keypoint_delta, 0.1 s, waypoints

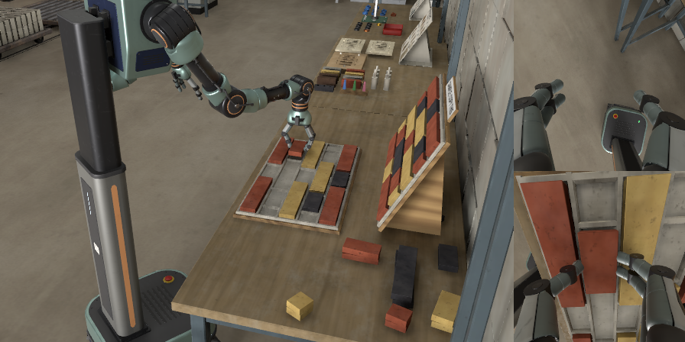R 159 880 1817, 0 100 0, 96 0 -28, 44, tips 0 -30 145, 12 31 146, -12 30 146. L -272 782 2118, 24 91 34, 70 8 -71, 102, tips 0 60 146, 12 -59 147, -12 -59 147. Base. Camera 1791, 0 48 88, 100 0 0

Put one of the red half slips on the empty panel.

R500500500515499496486499504t500528490i500478494m500476493 L500500500502501497496499503t500500500i500500500m500499500 B500500500
